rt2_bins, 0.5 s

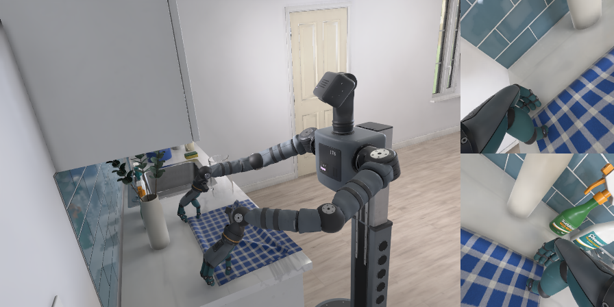R 627 -324 17, -4 0 -100, 99 -14 -4, 40, tips 15 19 124, 21 74 125, 4 74 125, -12 75 121, -27 77 109. L 620 69 16, -2 1 -100, -100 7 2, 40, tips 15 -19 125, 21 -74 126, 4 -74 125, -13 -75 121, -27 -77 110. Camera 752 790 673, -29 -90 -32, -93 34 -13

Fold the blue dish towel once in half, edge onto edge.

0 128 128 125 128 126 128 149 128 128 128 128 128 128 128 128 129 128 128 128 128 128 128 128 128 126 127 126 128 150 128 127 128 128 128 128 128 128 128 128 128 128 128 128 128
